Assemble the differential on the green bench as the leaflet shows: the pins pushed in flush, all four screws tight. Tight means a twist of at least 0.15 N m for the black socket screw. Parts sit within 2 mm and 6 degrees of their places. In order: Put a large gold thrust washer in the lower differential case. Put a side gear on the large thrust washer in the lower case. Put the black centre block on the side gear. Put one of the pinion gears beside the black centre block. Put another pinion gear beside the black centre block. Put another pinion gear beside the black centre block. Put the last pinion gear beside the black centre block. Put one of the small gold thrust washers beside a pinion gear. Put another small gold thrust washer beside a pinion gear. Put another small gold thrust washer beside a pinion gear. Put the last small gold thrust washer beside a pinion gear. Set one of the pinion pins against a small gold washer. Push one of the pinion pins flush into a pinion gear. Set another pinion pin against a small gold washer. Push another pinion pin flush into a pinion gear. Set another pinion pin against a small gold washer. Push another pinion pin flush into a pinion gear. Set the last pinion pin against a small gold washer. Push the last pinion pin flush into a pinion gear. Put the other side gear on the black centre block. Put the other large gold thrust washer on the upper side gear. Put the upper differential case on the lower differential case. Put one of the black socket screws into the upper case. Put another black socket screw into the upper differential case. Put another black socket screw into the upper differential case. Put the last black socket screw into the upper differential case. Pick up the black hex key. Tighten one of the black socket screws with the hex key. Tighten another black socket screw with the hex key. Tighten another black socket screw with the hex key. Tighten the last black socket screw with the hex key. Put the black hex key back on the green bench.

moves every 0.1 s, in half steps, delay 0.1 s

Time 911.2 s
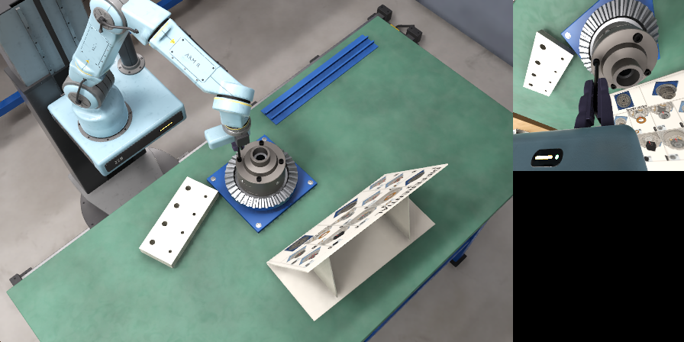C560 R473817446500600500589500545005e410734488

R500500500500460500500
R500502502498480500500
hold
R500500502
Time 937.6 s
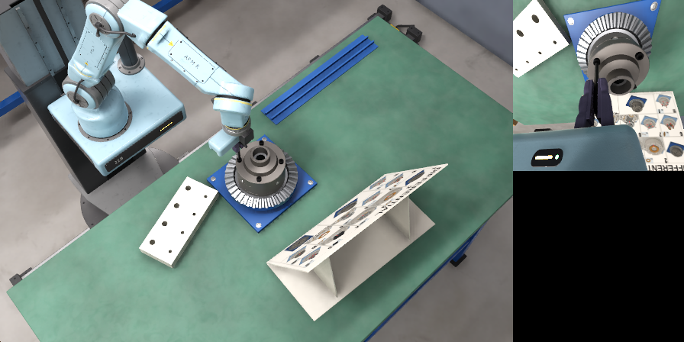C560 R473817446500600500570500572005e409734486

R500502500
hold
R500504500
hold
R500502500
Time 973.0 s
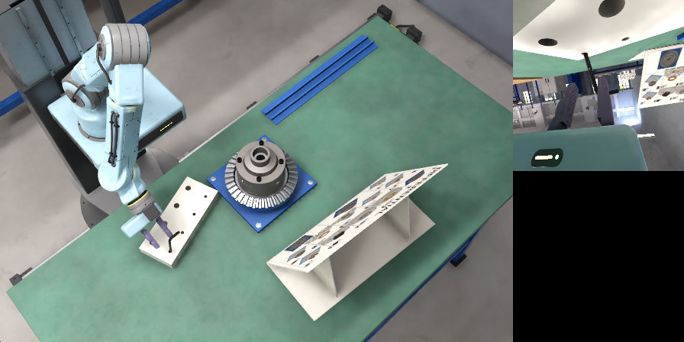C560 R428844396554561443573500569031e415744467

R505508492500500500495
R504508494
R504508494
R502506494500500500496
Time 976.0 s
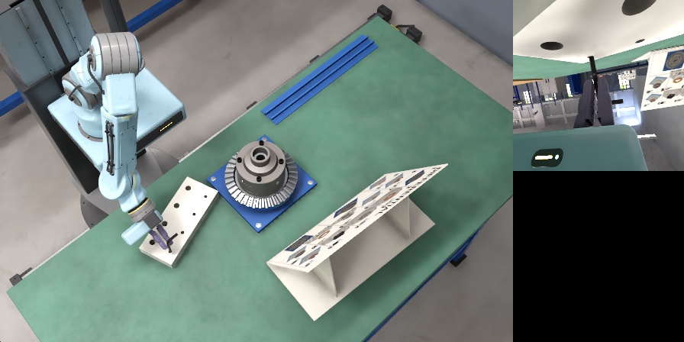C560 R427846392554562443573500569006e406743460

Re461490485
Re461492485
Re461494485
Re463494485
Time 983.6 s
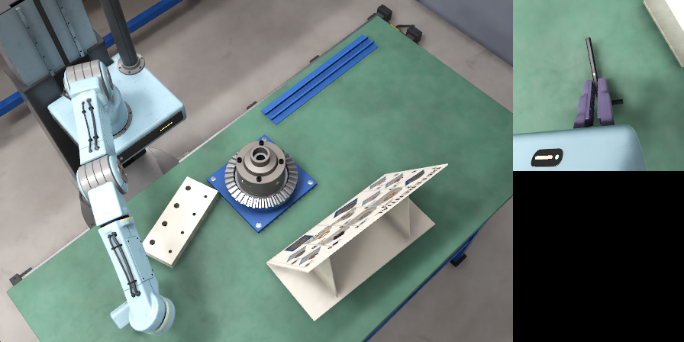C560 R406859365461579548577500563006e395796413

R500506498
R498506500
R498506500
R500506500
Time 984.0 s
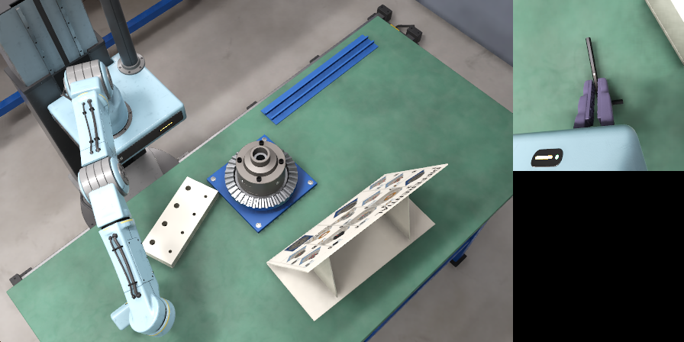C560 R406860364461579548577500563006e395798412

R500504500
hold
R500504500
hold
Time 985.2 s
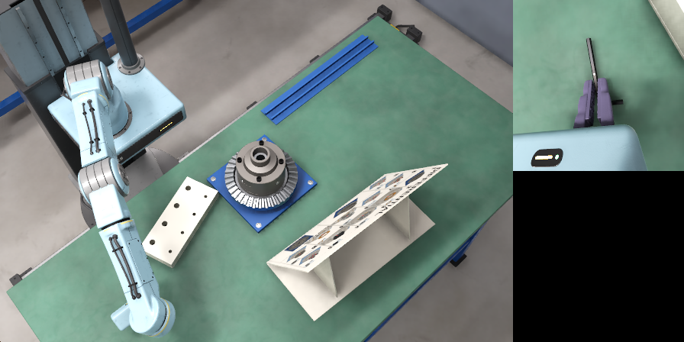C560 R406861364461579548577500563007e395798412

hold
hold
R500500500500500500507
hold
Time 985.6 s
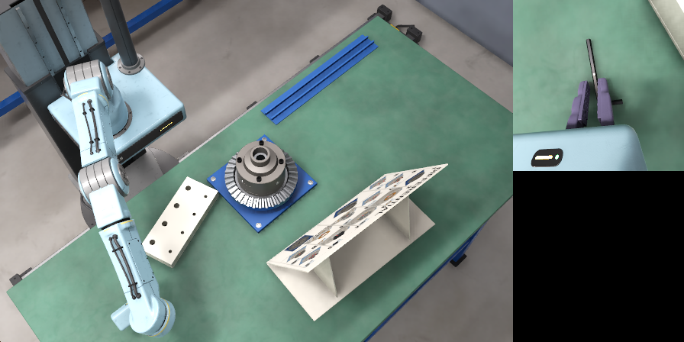C560 R406861364461579548577500563015e396798412

R502500502
hold
R502500502
hold
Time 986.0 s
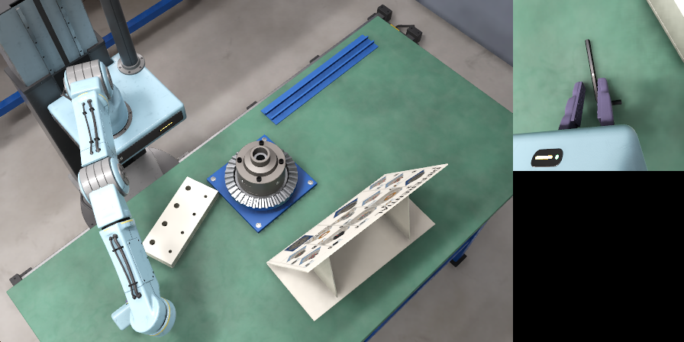C560 R406861365461579548577500563020e396798412

hold
R500498500500500500505
R500492500
R498484502500500500506
R500474502
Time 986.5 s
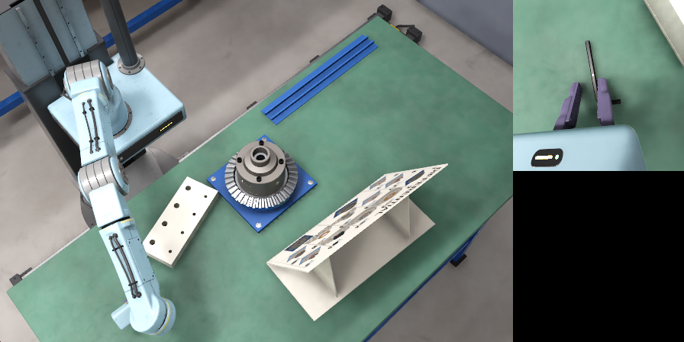C560 R406859365461579548577500563026e395796413

R502464502498500500506
R502458506496500498500
R497452510494500496509
R495446516487500489500
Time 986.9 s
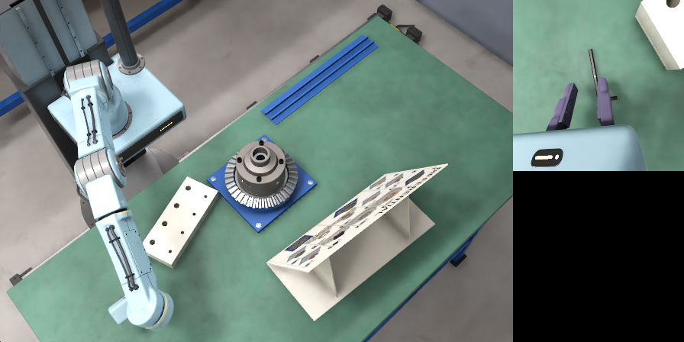C560 R406852366462580546577500563034e395791414

R493444520481500485511
R490442521479500483500
R493444520479500483511
R492442522479500483500
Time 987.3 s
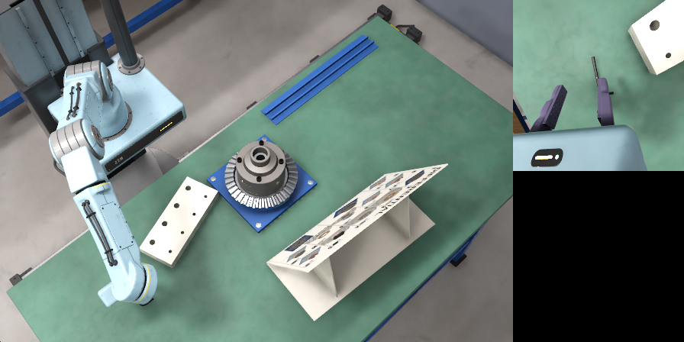C560 R404838371473591532577500563056e384767424

R492440522479500483509
R493446518479500483500e454434549
R495456514483500485505
R495462512487500487500
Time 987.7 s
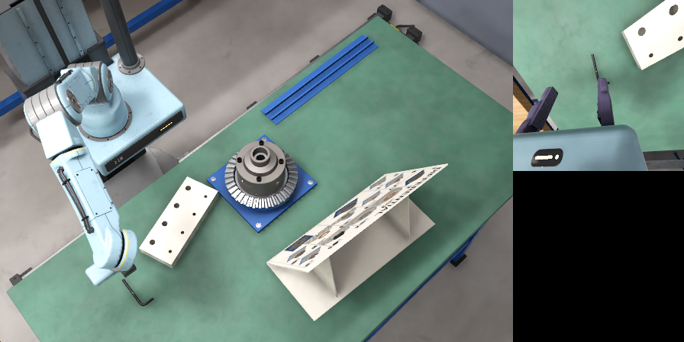C560 R403827375485597518577500563069e375752435

R495466510489500491503
R495474508490500493500
R498482506494500494500
hold
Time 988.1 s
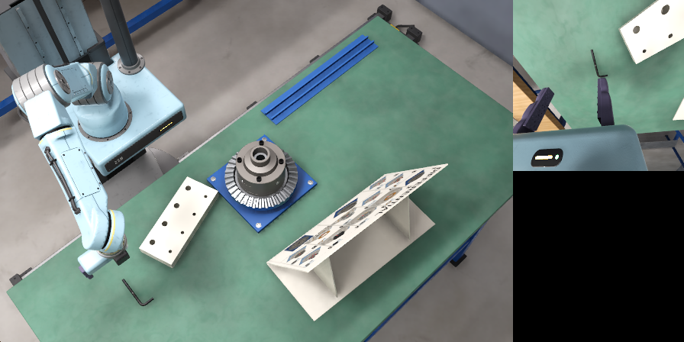C560 R402821376490599511577500564072e372747440

hold
hold
hold
hold
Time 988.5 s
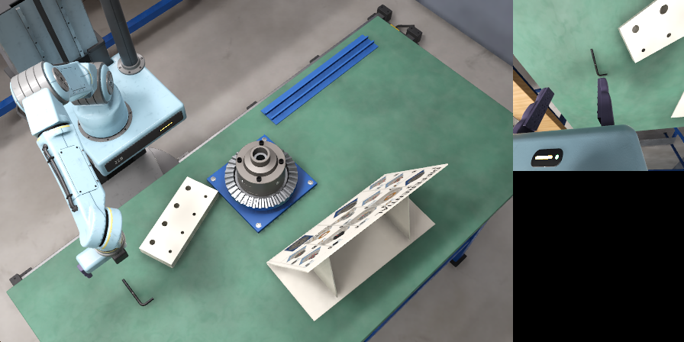C560 R402820377491599511577500563072e372746441

R500500500
hold
hold
hold
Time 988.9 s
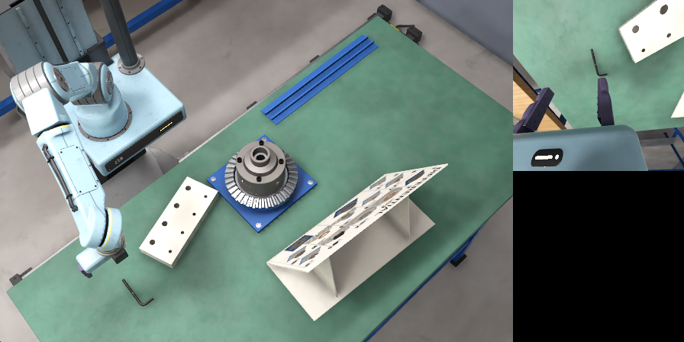C560 R402820377491599511577500563072e372746441

hold
hold
hold
hold
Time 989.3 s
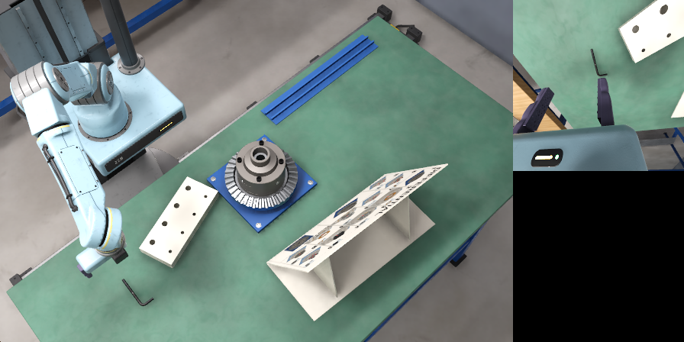C560 R402820377491599511577500563072e372746441

done
